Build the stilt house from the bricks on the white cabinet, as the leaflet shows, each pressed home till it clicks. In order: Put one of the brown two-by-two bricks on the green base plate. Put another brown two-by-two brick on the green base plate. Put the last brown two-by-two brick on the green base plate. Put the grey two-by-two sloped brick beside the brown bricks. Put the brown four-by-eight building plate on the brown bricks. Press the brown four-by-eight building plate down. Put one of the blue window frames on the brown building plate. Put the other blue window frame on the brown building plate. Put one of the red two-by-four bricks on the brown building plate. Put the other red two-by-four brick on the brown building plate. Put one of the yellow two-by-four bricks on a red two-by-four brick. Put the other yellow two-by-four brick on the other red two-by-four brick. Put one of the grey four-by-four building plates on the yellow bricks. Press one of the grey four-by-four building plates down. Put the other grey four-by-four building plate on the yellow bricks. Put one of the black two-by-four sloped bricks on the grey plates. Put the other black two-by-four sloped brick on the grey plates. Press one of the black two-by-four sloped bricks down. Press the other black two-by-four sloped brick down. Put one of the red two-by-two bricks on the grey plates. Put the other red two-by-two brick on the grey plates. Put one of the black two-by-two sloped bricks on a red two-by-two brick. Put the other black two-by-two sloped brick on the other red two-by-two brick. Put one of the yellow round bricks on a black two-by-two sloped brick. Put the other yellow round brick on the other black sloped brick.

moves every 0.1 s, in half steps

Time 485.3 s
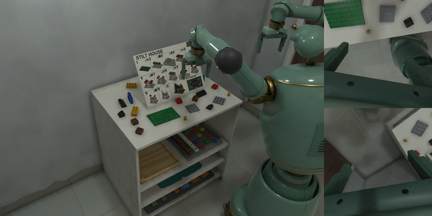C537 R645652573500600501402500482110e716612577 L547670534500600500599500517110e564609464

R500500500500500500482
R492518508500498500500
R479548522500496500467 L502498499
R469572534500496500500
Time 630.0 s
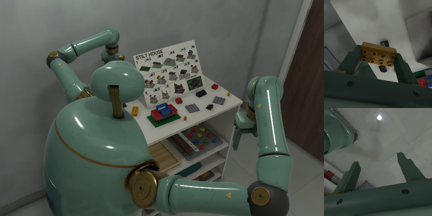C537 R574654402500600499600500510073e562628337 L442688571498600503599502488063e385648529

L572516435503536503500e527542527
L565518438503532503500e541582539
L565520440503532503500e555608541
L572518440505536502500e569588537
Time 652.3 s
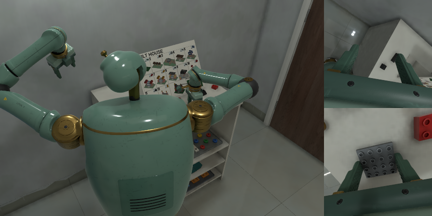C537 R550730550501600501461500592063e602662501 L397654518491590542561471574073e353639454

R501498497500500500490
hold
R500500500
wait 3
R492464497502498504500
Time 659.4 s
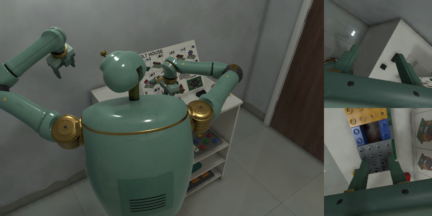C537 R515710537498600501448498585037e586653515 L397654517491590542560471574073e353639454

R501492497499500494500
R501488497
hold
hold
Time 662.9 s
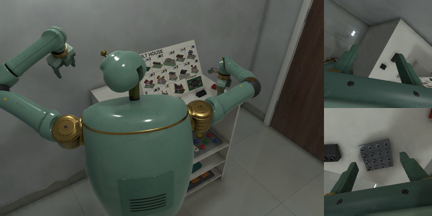C537 R592724570501600500541500591082e603660499 L397654518491590542561471574073e353639454

R497542497
R499522498
R501506497
R501502497
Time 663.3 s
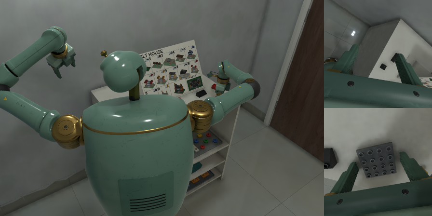C537 R592730570501600500541500591082e603662499 L397654518491590542561471574073e353639454

hold
R500498500500500500460
R500498500500500500460
R499498498500500500460
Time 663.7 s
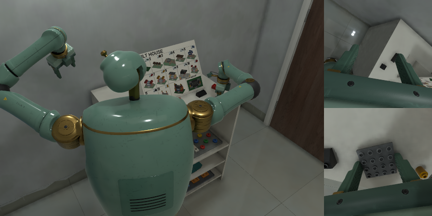C537 R592730570501600500541500591063e603662499 L397654518491590542561471574073e353639454

R499500498500500500490
R500498500500500500490
R500498500500500500490
hold
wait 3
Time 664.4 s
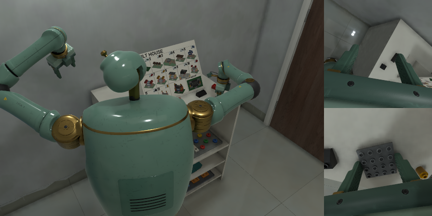C537 R592730570501600500541500591063e603662499 L397654518491590542561471574073e353639454

R488464492499492498500
R470432483497484499500
R440428470495478498500
R417446460494474496500
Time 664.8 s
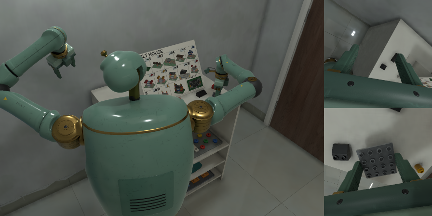C537 R585720567501600499532501595063e604659498 L397654518491590542561471574073e353639454

R401462454494470496500
R397472452493470499500
R397478452493470499500
R397480452494470496500
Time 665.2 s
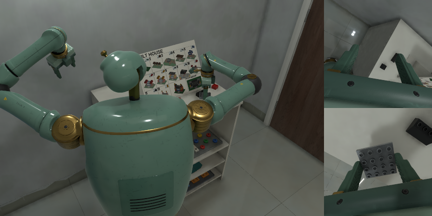C537 R565714557505600496511504599063e603656500 L397654518491590542561471574073e353639454

R395480451494470496500
R395480451494470496500
R397480450494472496500e460474538
R397480452497472497500e451474542
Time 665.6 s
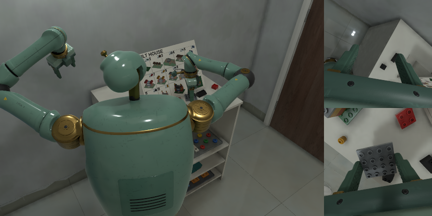C537 R544710548510599494491507599063e596652507 L397654518491590542561471574073e354639454

R397480452497470497500
R397480450496470495500
R395480451496470495500
R396480452496470495500
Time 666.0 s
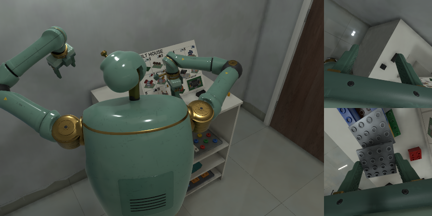C537 R522706538515599494470510595063e582647516 L397654518491590542561471574073e354639454

R397484452496470495500
R403488454498472496500
R423502464498478496500
R448516477497484499500
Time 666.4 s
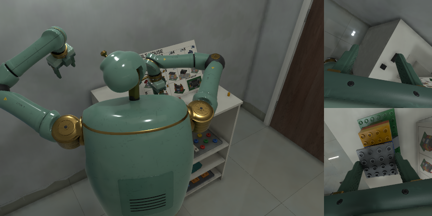C537 R503704529520598496453513587063e564644524 L397654518491590542560471574073e354639454

R473516488
hold
hold
R502500499500498500500
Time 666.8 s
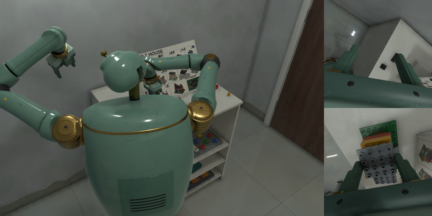C537 R500706528519598495450514586063e561645525 L397654518491590542561471574073e354639454

hold
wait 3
R501498497
hold
hold
